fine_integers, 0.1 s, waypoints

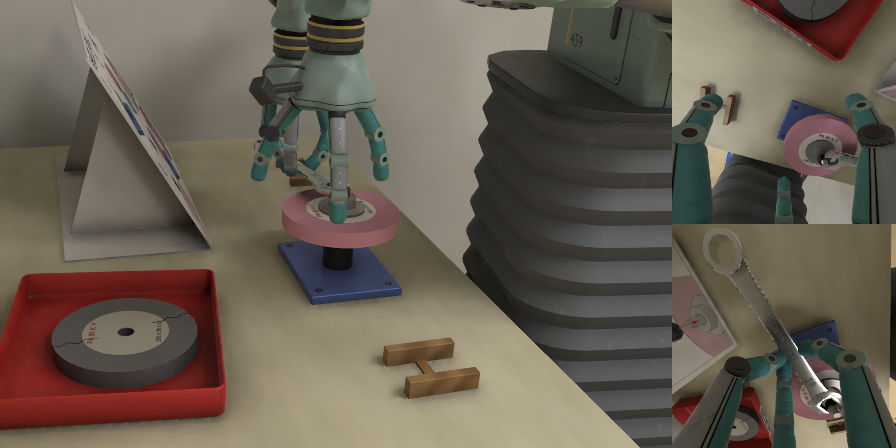R 461 -92 117, 0 0 -100, -76 65 0, 9, tips 0 -6 145, 24 12 146, -5 3 145. L 446 105 168, 0 0 -100, 87 -50 0, 142, tips 0 82 147, 71 -41 146, -71 -41 146. Base. Camera 590 954 493, -17 -90 -40, -99 16 6
46117,-9249,11732,13135,-28507,15,948,0,-553,14495,2447,1218,14585,-455,282,14540,44576,10545,16769,-27187,-15701,-7,14210,0,8199,14690,7062,-4072,14633,-7082,-4085,14629,0,0,0

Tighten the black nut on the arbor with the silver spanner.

45954,-9040,11797,13178,-28476,23,1501,0,1483,13123,-523,-305,12818,2218,-1306,12154,44553,10571,16826,-27194,-15704,-8,14210,0,8189,14695,7102,-4082,14618,-7082,-4074,14617,75,8,3
